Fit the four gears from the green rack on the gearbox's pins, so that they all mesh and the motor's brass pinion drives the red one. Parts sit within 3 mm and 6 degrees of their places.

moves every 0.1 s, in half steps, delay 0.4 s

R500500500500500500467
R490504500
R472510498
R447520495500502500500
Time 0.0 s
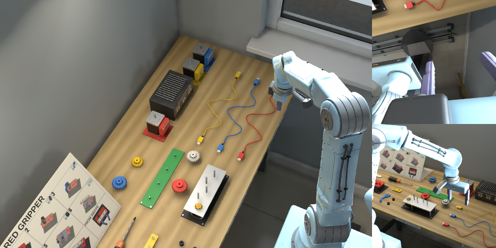C555 R568836499500600500545500590072e591750428

R425530491
R411536491500502500500
R406536490500504500500
R405536492
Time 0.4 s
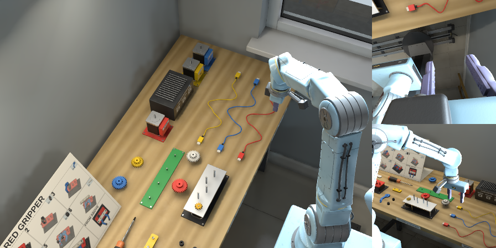C555 R564837499500600500545500589044e590751429

R405536492500502500500
R404536491500502500500
R404536491500502500500
R404536491502502501500
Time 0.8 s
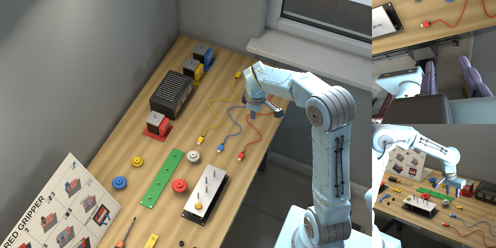C555 R544845496500600500547500588039e584753435

R404538491
R406536490500504500500
R405536492
R404538491499502502500
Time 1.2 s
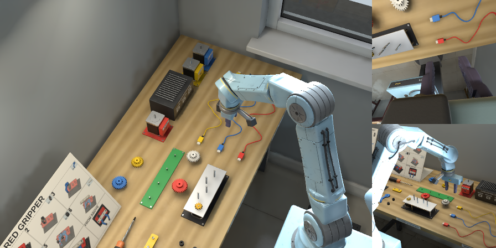C555 R523853494500600500548500588039e573758443

R406538490499502502500
R406536490
R405536492502502501500
R405536492502504501500
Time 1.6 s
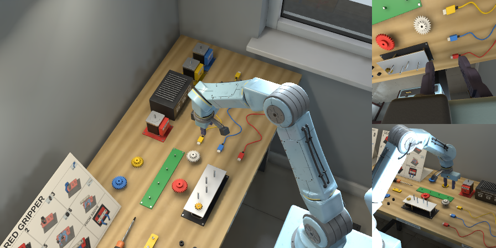C555 R502861491501600500550500587039e559766448

R404536491
R404538491500502500500
R406536490500504500500
R406536490
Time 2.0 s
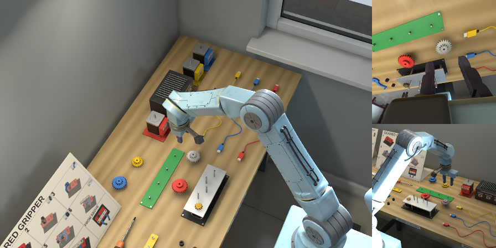C555 R481869489500600500551500586039e544777452

R406536490
R411540494502502501500
R419544494499504502500
R443540494
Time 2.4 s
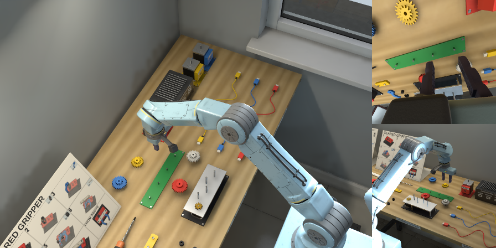C555 R459877486501600500553500585039e528792452

R470534498
R487522501502500501500
hold
hold
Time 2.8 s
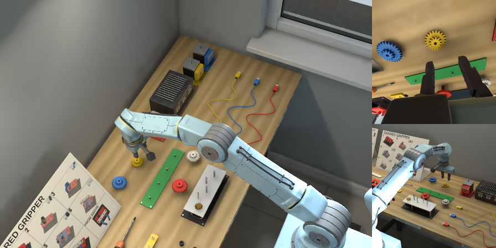C555 R441886484500600499555500584039e513813450

R500502500
R499514502500502500500
R499524502
R500530500502502501500
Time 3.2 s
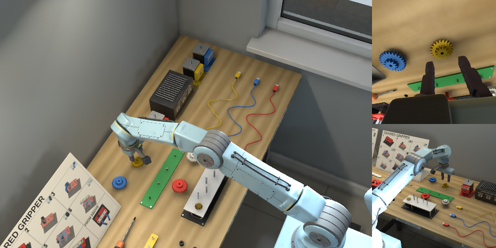C555 R438890484500600500555500584039e510821449

R500530500
R499526502
R500524503
R503514502
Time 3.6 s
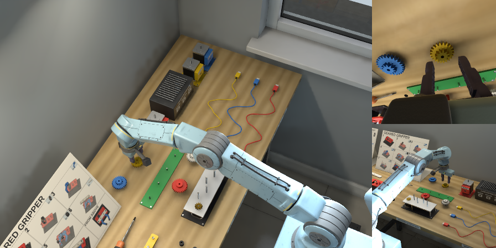C555 R438894484500600500556500583039e509823449

R503504502
hold
hold
R500500500500500500461
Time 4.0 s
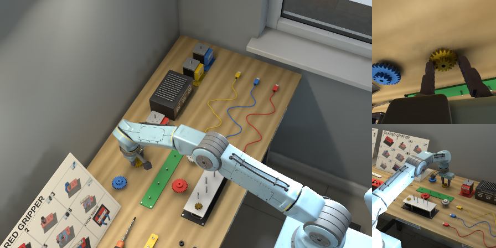C555 R438900484500600501556500583039e509825450

hold
hold
R499500502
hold
hold
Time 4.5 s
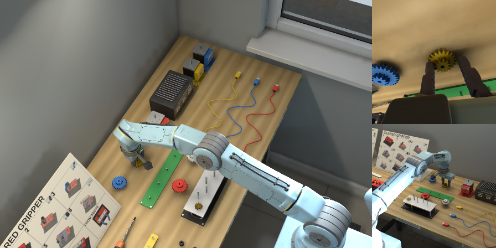C555 R439900485499600501556500583038e509825450

hold
hold
R500484500
R504470498
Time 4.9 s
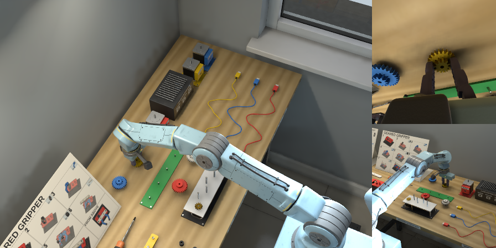C555 R438900485499600501556500583026e509826450

R515462489500496500500e518450503
R529464476500494500500
R545466463500492500500
R557472454500492500500
R564474447498492499500
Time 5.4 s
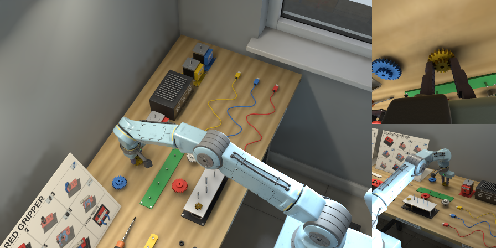C555 R439896484499600501556500583026e510823450

R573472441498490499500
R576472441501490498500
R577472439501490498500
R577472437498490499500
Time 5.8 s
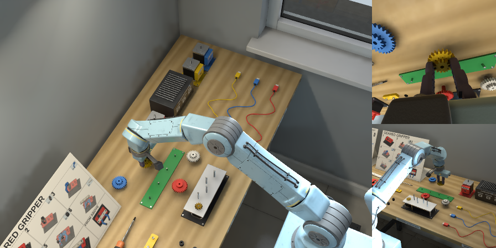C555 R452888474499600500550500587026e520799448

R579472436498490499500
R578472438498490499500
R575472438500490500500e557444472
R575472438500490500500e556446469
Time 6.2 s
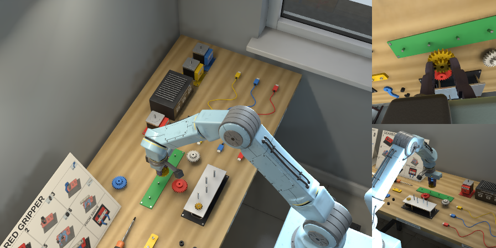C555 R467883463499600501544500590026e528785444

R572474443498490499500
R561482452500490497500
R543494467500492500500
R522502479
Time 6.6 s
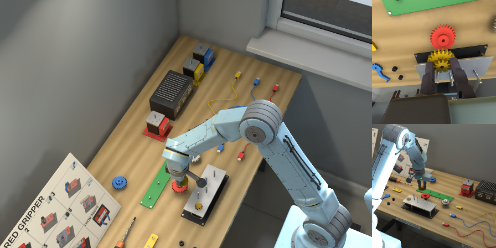C555 R484876449499600501537500593026e541770437

R510508492498498499500
R501508498
hold
hold
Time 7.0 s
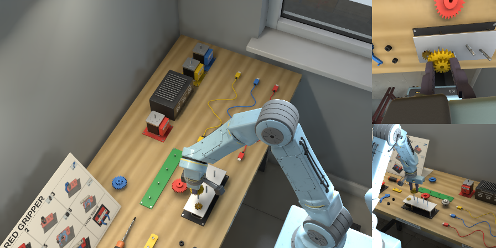C555 R496873440499600500531500595026e550762431

R500504500
R499506502503500500500
R499510502
R498512499
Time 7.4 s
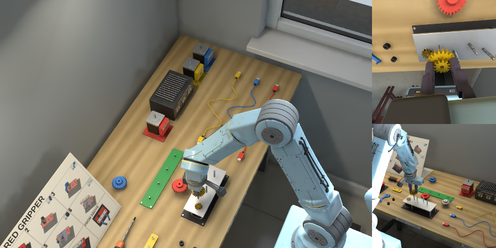C555 R497874440499600500531501595026e550762431

R500518500
R500522500
R500528500
R500530500
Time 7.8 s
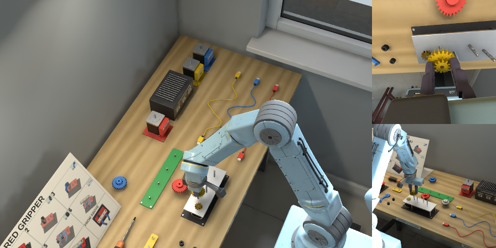C555 R497876440499600501531499595026e549762431

R500530500
R500526500
R500520500
R500514500
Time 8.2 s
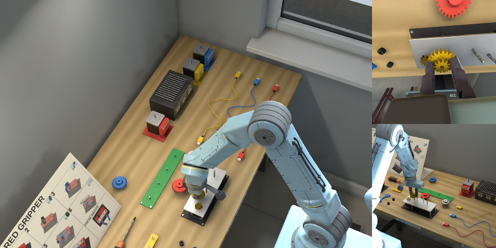C555 R497881440499600501531499595026e546764432

hold
hold
R498500499500500500510
R498500496500500500507
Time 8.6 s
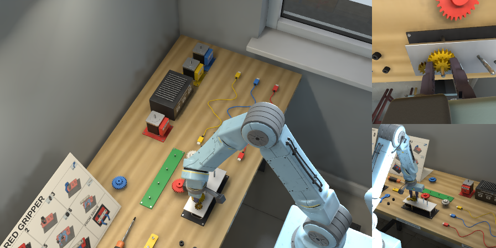C555 R497887440499600501531499595026e542767433

hold
hold
hold
hold
